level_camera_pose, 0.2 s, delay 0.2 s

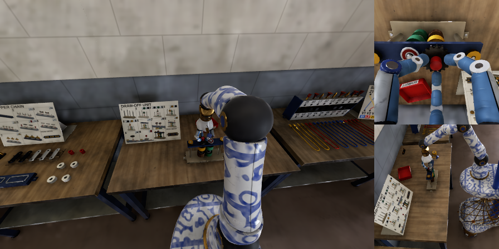R 92 555 485, -1 100 0, -92 -1 39, 29, tips 0 -23 147, 19 11 146, -19 11 147. Base. Camera 1621, 0 68 73, 100 0 0
R523639371499600500408499539029t500500500i500500500m500500500 B500500500

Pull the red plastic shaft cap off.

hold
